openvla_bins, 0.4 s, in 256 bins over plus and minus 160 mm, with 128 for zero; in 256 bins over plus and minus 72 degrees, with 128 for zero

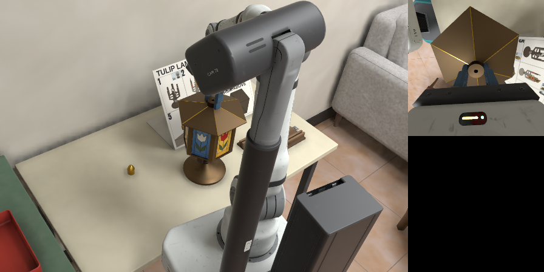R 27 -105 1284, -8 74 67, -62 -57 55, 34. Base. Camera 1826, 8 -74 -67

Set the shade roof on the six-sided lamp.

127 131 131 128 128 128 0 128 128 128
